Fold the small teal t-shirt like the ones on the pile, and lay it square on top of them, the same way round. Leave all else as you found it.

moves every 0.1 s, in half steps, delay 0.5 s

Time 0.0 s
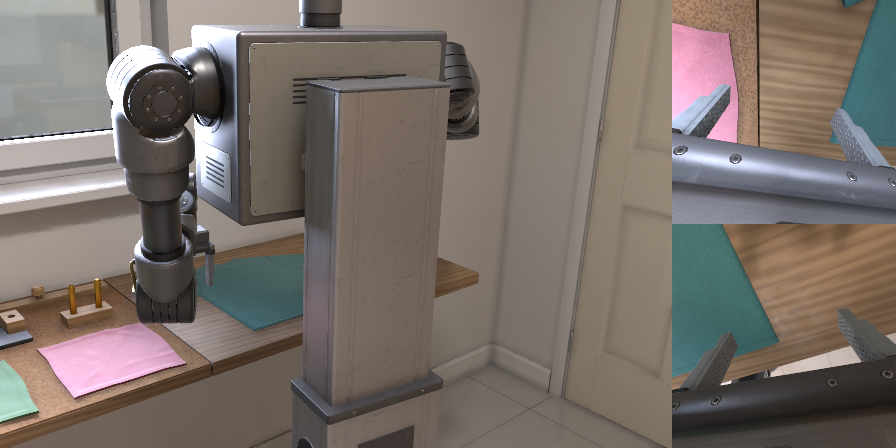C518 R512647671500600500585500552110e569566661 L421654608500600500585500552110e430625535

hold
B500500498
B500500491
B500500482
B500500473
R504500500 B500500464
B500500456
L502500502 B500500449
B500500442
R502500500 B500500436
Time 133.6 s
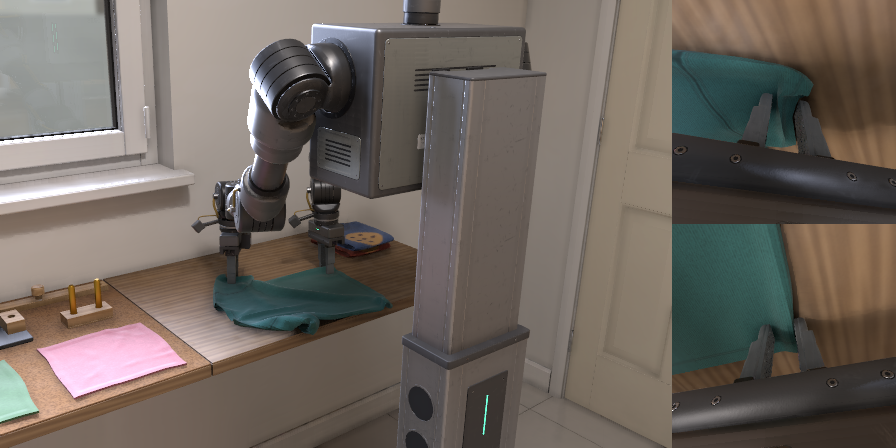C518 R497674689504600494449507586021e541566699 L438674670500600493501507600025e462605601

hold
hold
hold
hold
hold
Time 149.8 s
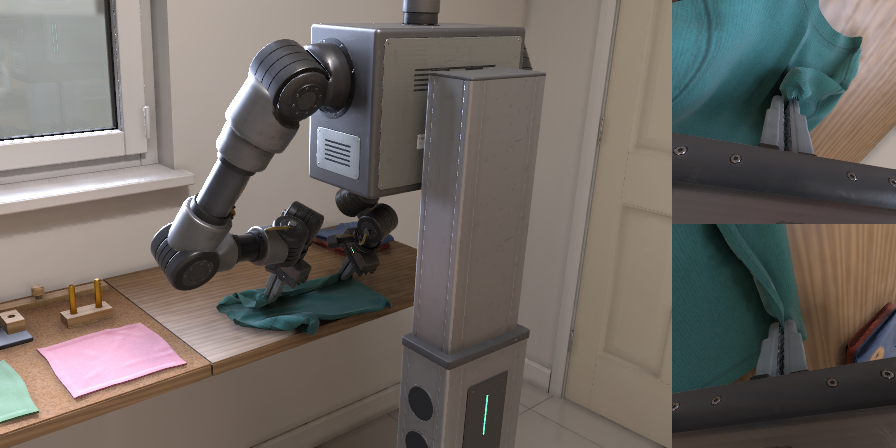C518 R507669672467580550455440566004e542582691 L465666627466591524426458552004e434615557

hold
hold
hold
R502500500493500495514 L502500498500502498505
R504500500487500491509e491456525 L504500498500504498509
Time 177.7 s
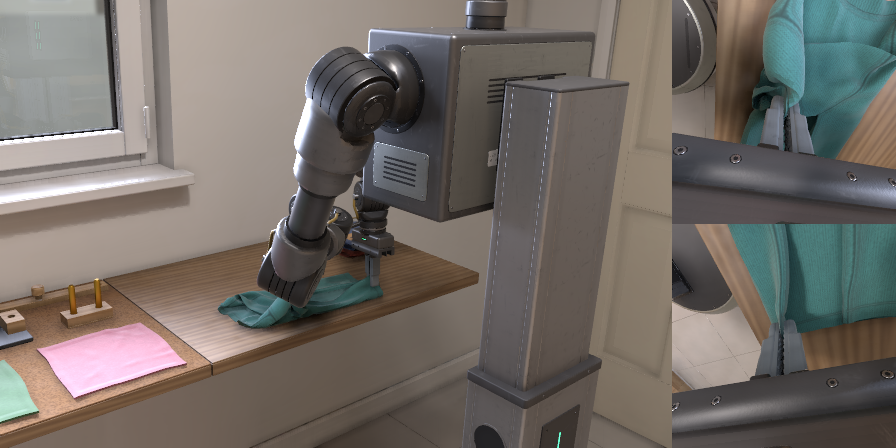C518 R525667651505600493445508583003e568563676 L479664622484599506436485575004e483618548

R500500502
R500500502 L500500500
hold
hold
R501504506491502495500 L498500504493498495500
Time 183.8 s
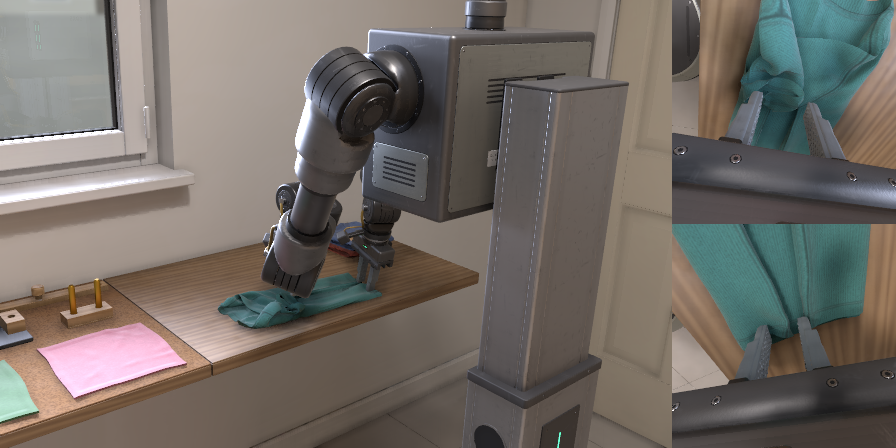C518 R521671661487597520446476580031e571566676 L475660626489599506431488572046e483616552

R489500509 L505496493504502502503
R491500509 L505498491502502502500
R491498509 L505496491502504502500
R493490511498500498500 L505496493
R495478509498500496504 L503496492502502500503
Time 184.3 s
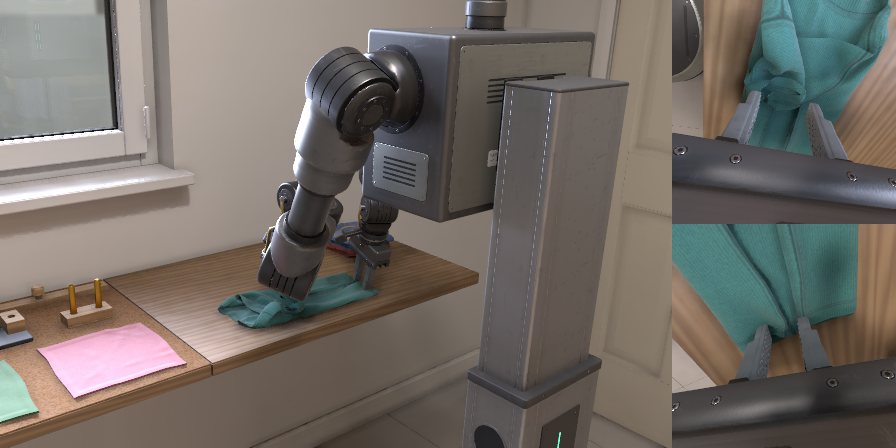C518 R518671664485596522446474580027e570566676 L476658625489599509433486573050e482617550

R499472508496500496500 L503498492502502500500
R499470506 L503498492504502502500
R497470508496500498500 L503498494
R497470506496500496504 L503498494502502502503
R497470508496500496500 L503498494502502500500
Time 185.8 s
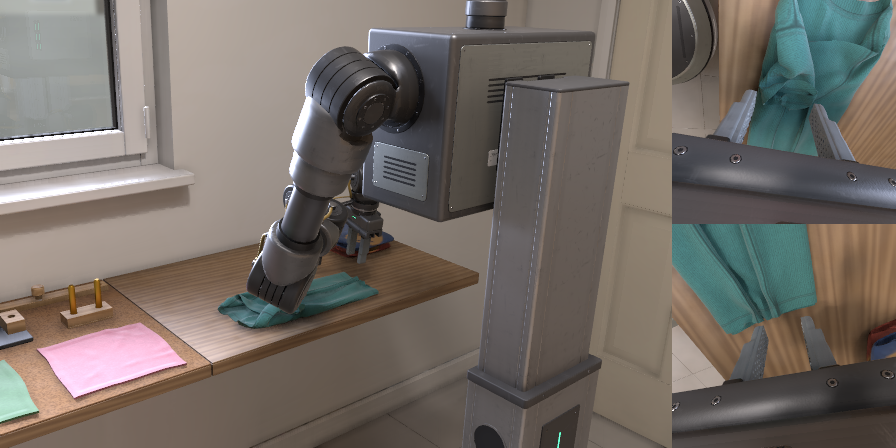C518 R515656670490598515445482581038e569554679 L479657620487598516437480575059e478619543

hold
R500504498 L502502500500498500503
R498508496498500498505 L504504500500498500494
R497510492496498496500 L504506500500496500500
R499510492496498496509 L504506500498496498490
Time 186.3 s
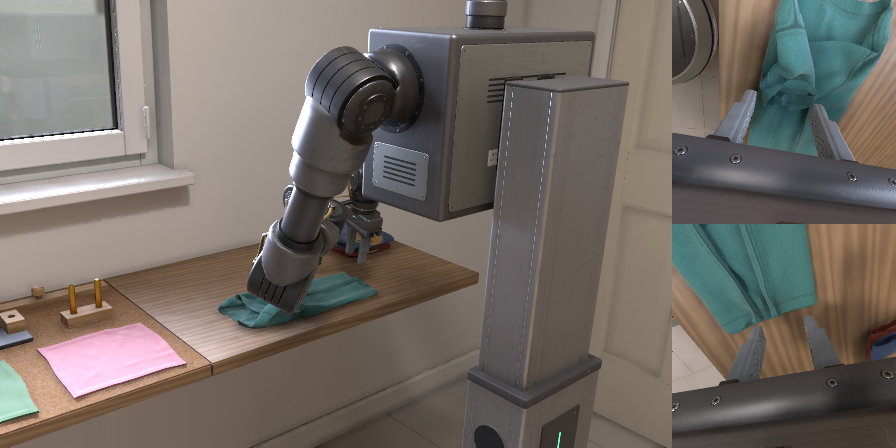C518 R515656670490598515445482582043e569554679 L479657620487598516437480575059e478619543

R501512490 L504506500498496498500
R499514490496500498503 L504506500498494498497
R497516490496498496500 L504508500498494498500
R497516492496498496504 L504508500498494498496
R497516492496498496500 L504508500498494498500
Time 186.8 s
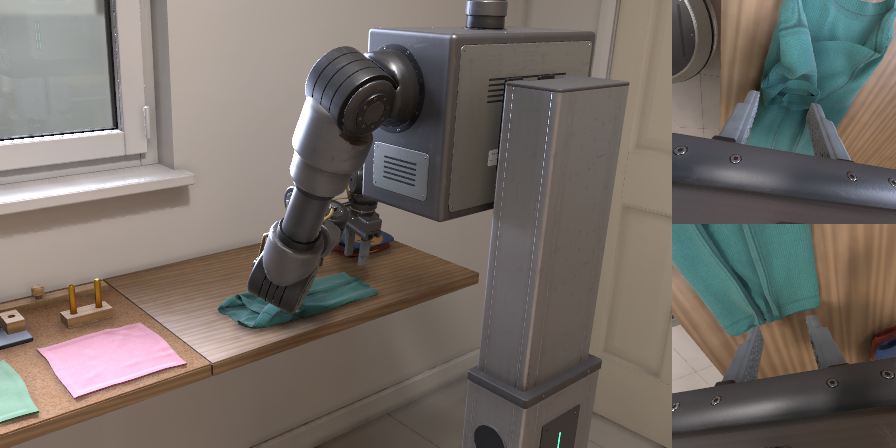C518 R514658669492599513444485582052e568555678 L479658620487598515436480574050e479619543

R497514492494500497504 L504508500498494498496
R497516492496498496500 L504508502498494496500
R499518494496498496504 L504508500498494496496
R501520494496498496500 L504506500498494498500
R503518494496500496503 L502506500498496498497
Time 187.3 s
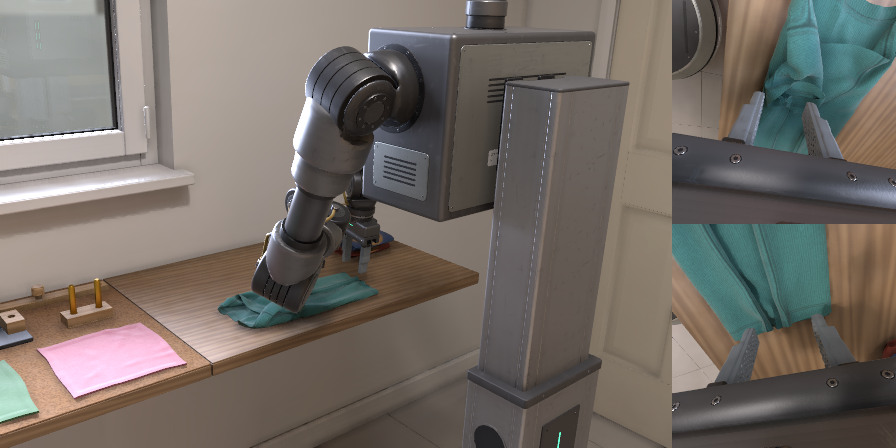C518 R514661667494599510443489581059e566558677 L480659620488598512432483571043e480619544

R501516494496500498500 L502506500498496498500
R500516496496498498503 L504508500498494498497
R500516496496498498500 L506506499498494498500
R500516496496498496500 L506506499498496498497
R500514498 L504506498498496498500
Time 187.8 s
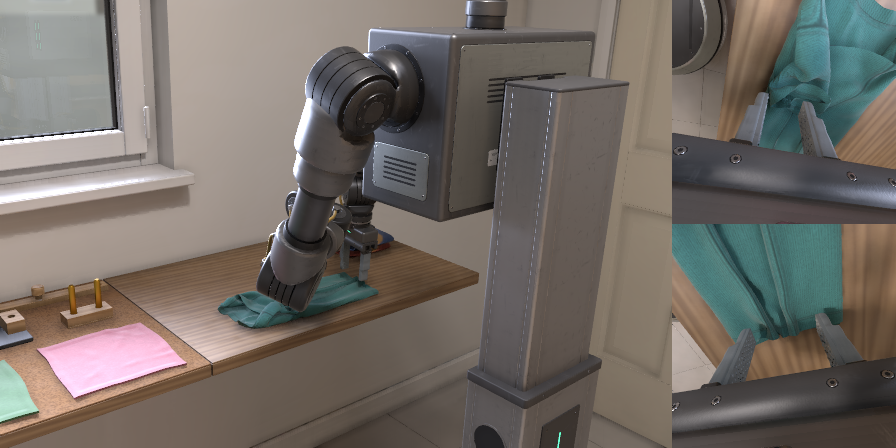C518 R514666665497600505442494581070e564561675 L481661620490599510428486568032e482619545

R500512500498500498500
R500508500498500498500 L500502500
R500502500498500498505 L500500500500498500500
R500500500 L500500500
hold
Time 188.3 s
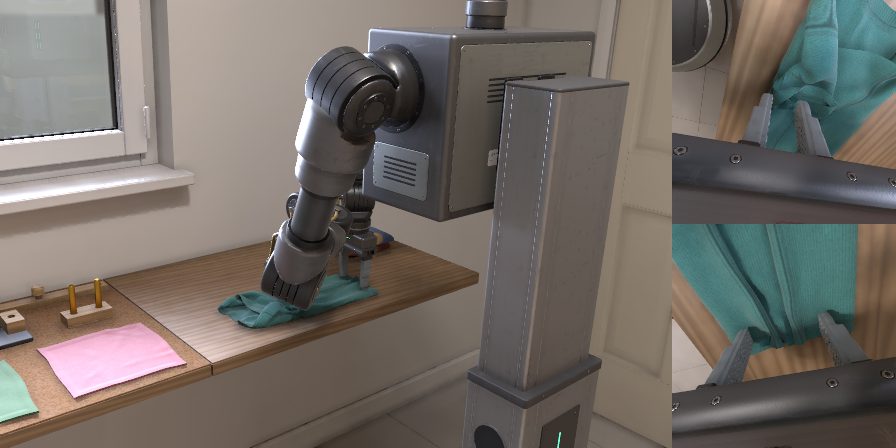C518 R514670664499600501441498580073e563564673 L482663620491599508425488566026e484619546

L500500500
hold
hold
hold
R500502500
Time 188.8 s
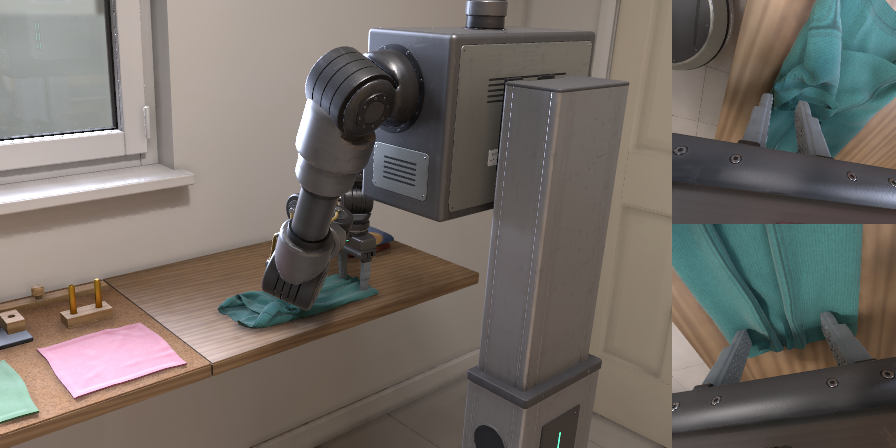C518 R514671665500600500441500580078e562565672 L482664620491599507424489564026e484619546

R500502500500500500503
R500502498500500500503
R500502498500500500497
R502504498
R502504500
hold
R500502500
R500502500
R500504500
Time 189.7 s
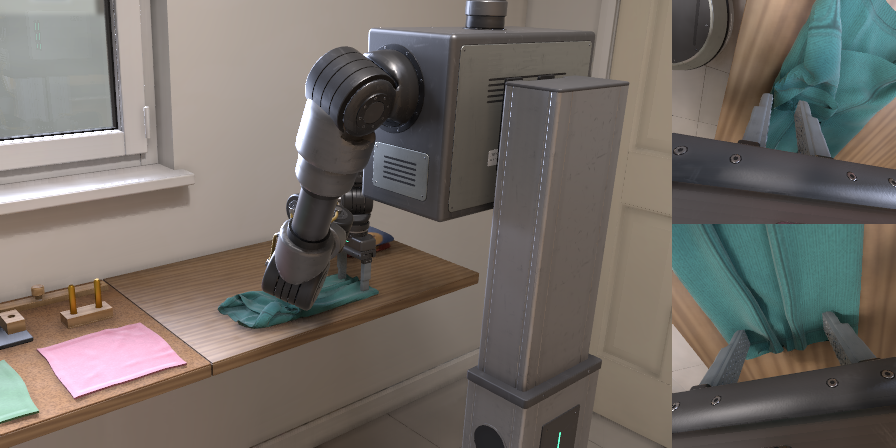C518 R514672664500600500441500580081e561565672 L482664620491599507424489564026e484619546

hold
R500504498500500500504
R502502498
R502502498500500500507
R504502498
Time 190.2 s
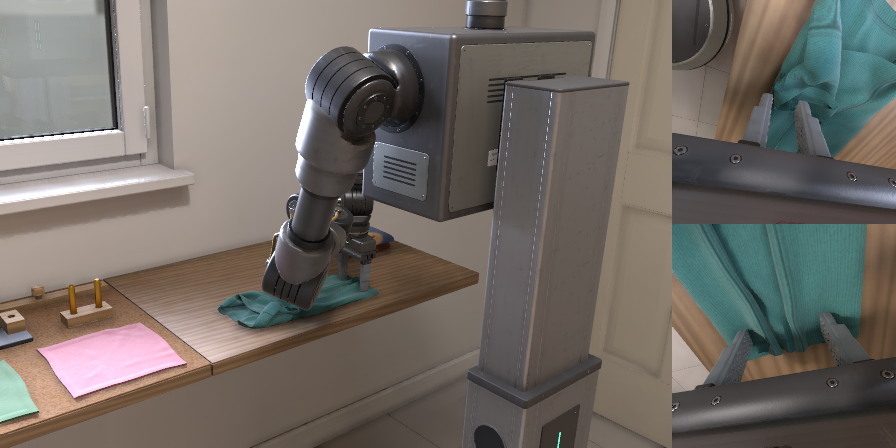C518 R514673664500600500441500580075e561566672 L482664620491599507424489564026e484619546

R504502498500500500504
R504502498
R502502498500500500503
R504502498
R504502498500500500504
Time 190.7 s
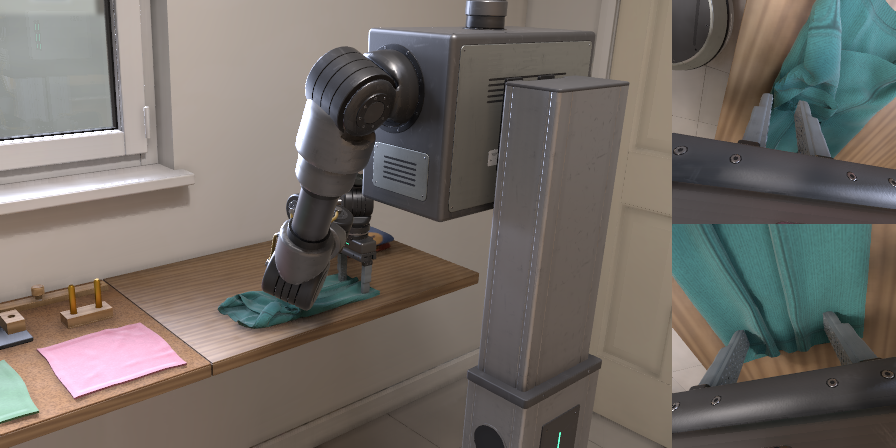C518 R514673664500600500441500580082e562566672 L482664620491599507424489564026e484619546

R504502496
hold
hold
hold
hold
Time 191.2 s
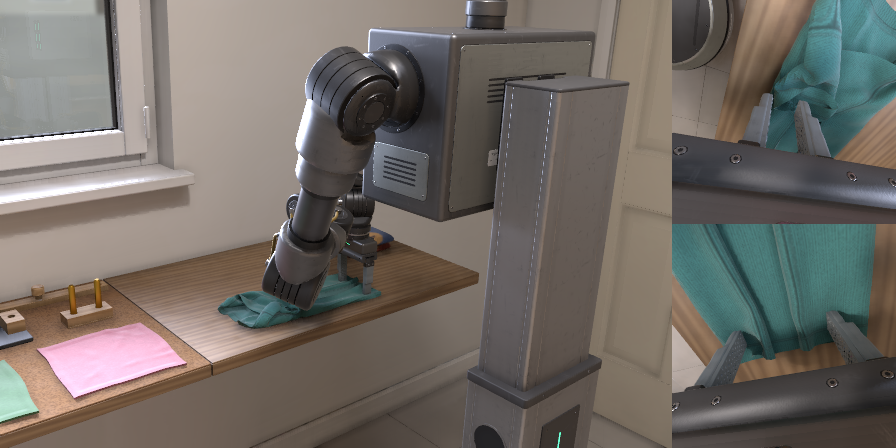C518 R514673663500600500441500580088e562566672 L482664620491599507424489564026e484619546

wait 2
L502502502500498500500
L504502504500494500500
L507504505500492500500
L507504505500492500500
L507506505500492498500
L507508505500492498500
L506510503500490500500
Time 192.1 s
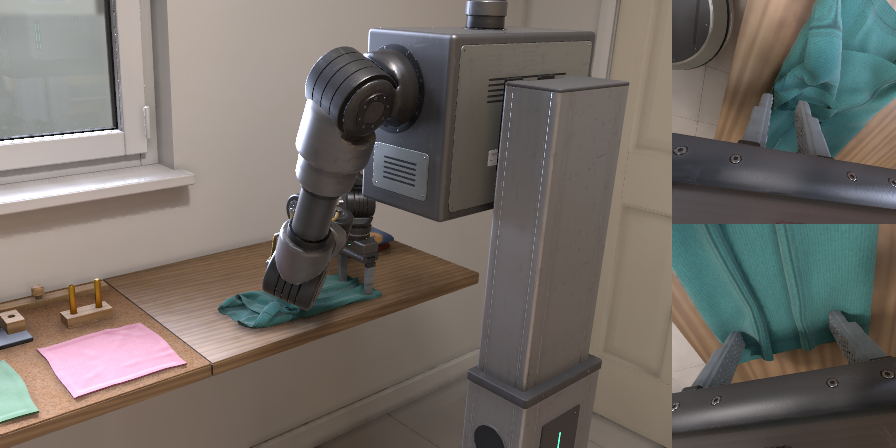C518 R515673663500600500441500580092e562566672 L483664620491599507424489564026e485619546

L504512502500490500500
L504512502500490500500
L502514502500492500500
L500512502500492500500
L500512500500494500500
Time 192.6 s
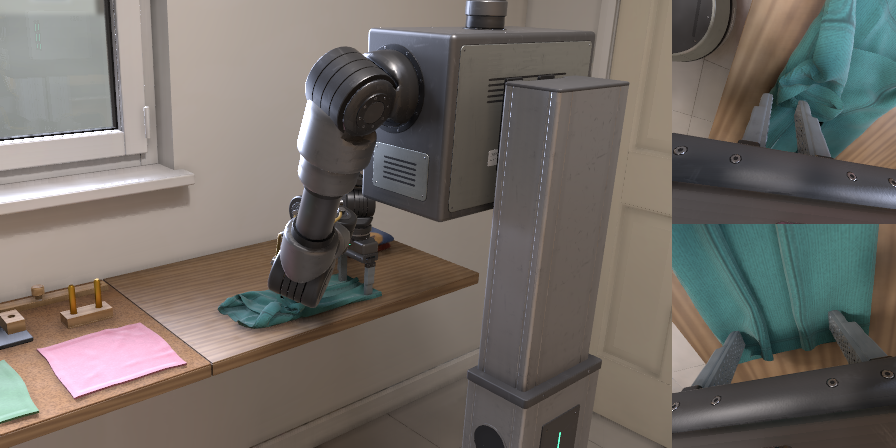C518 R515673663500600500441500580092e562566672 L484665622492599506419490558026e487619548

L500508500500496500500
hold
hold
hold
L500500500500500500497
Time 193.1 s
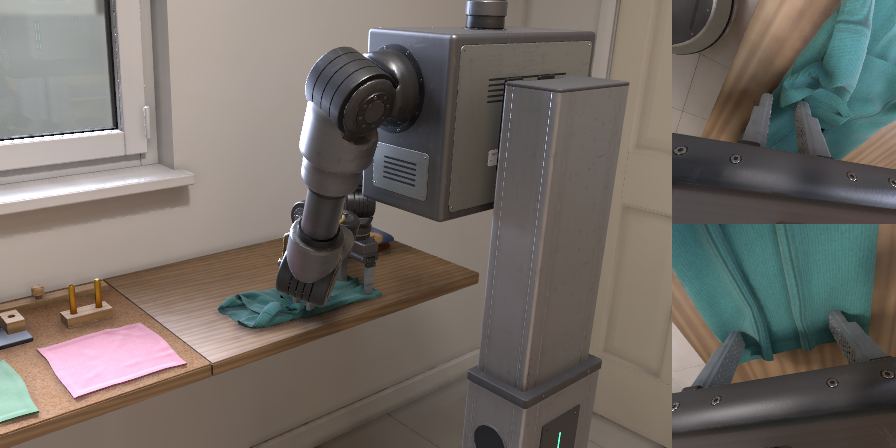C518 R515673663500600500441500580092e562566672 L485668622491599505415490551026e490619549

hold
L500500498500500500497
hold
L500500500500500500497
hold
hold
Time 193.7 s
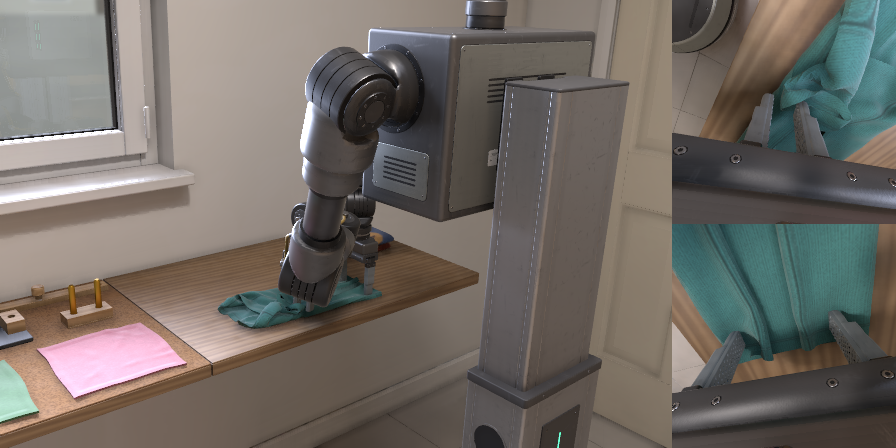C518 R515673663500600500441500580092e562566672 L485669622491599505414490550023e491619549

hold
L500498500500500500497
hold
L500500500500500500497
hold
L500500500500500500497
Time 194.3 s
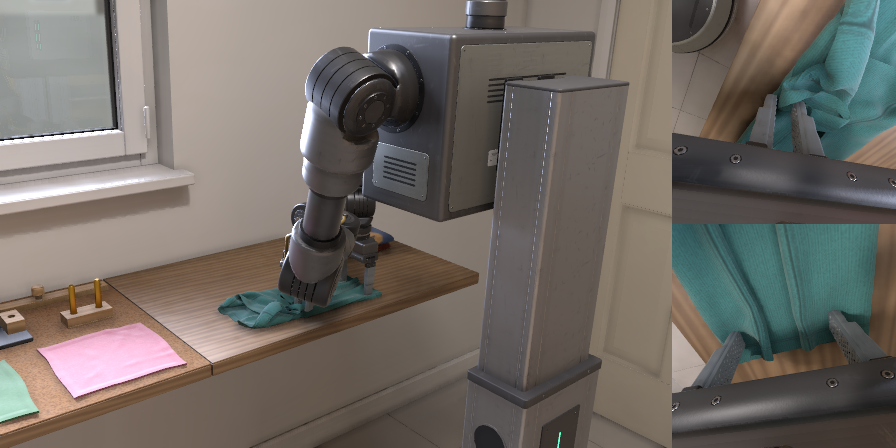C518 R515673663500600500441500580092e562566672 L485669622491599505414490550018e491619549

hold
L500500500500500500503
hold
L500500500500500500497
L500500500500500500497
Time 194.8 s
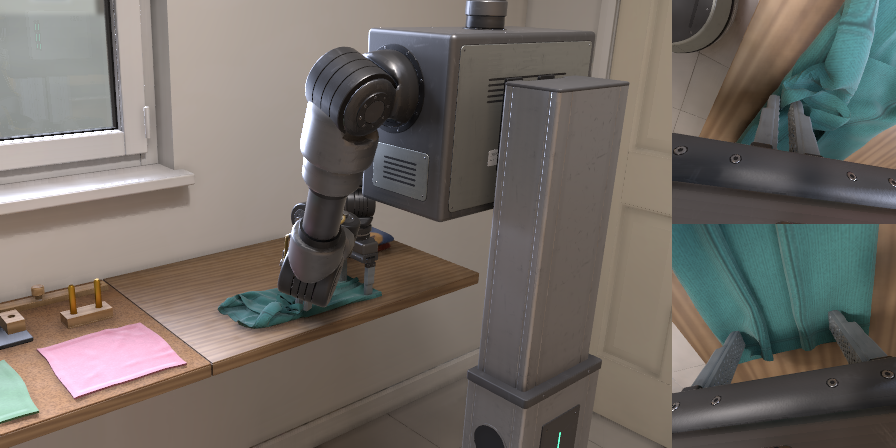C518 R515673663500600500441500580092e562566672 L485669622491599505414490550012e491619549

hold
L500500500500500500506
L500500500500500500497
L500500500500500500497
hold
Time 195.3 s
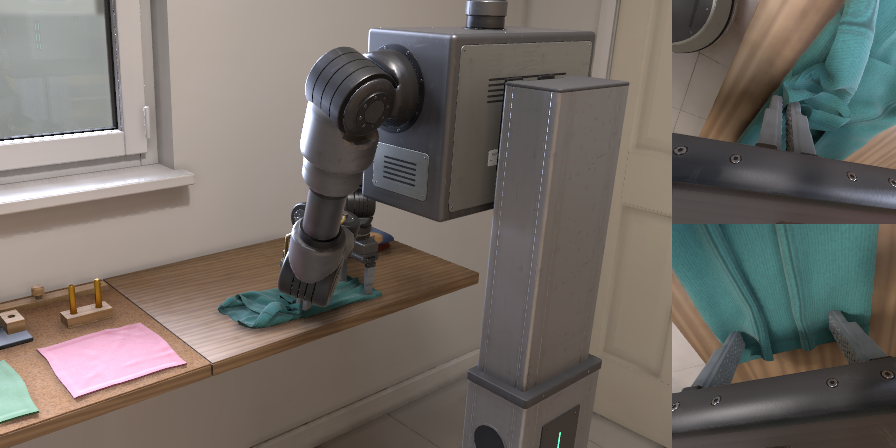C518 R515673663500600500441500580092e562566672 L485669622491599505414490550002e491619549

hold
hold
hold
hold
hold
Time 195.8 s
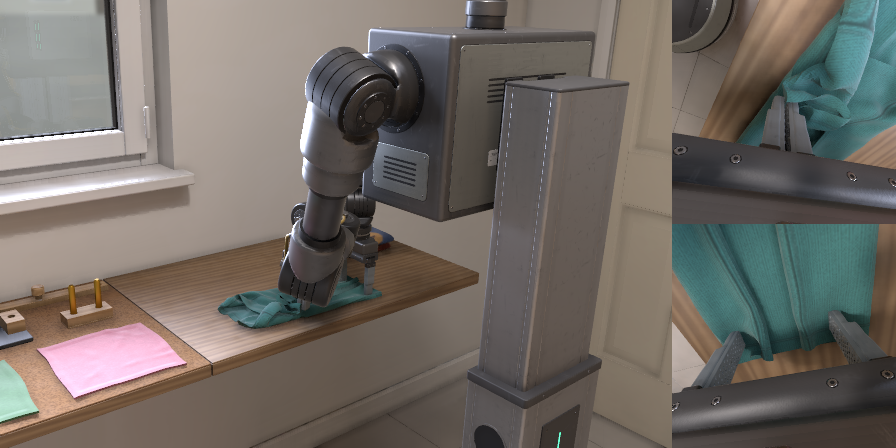C518 R515673663500600500441500580092e562566672 L485669622491599505414490550002e491619549

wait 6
L496496498
L492492499
L490490499
L490492499
L490492499
L490490499
L492490499
L492492499
L492492497
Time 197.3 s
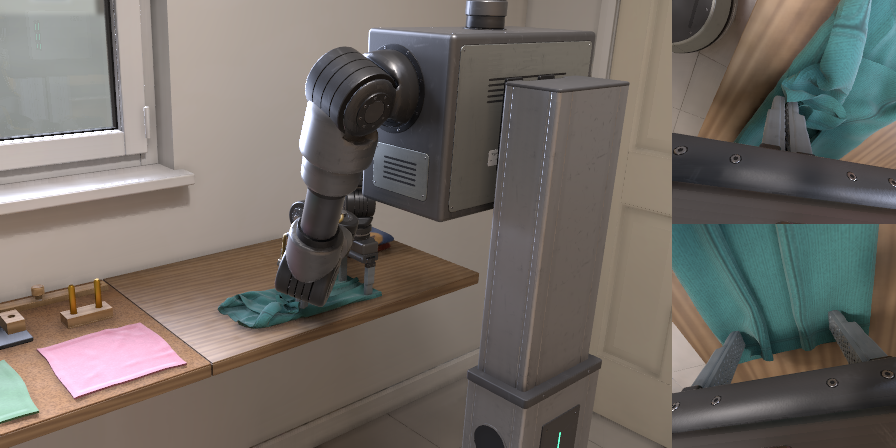C518 R515673663500600500441500580092e562566672 L483668622491599505414490550002e489619549

L492490497
L492490499
L492492501
L494494501
hold
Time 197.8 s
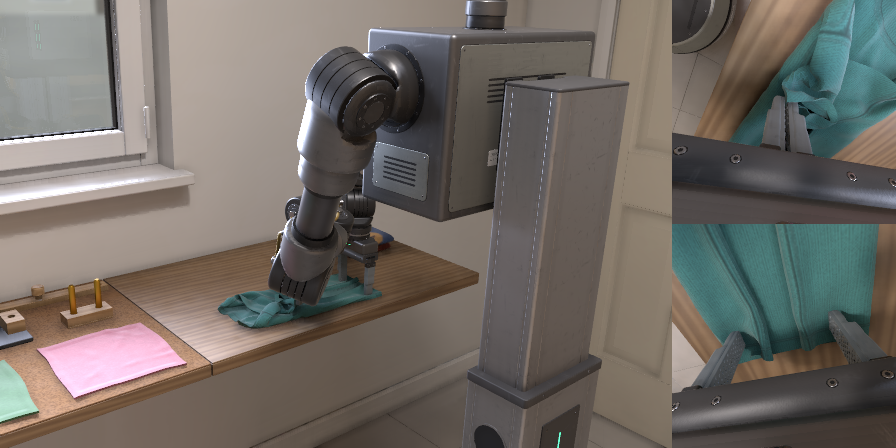C518 R515673663500600500441500580092e562566672 L481666622491599505414489550002e487618549

hold
hold
L498500500
L492500501500502500500
L488500501500504500500
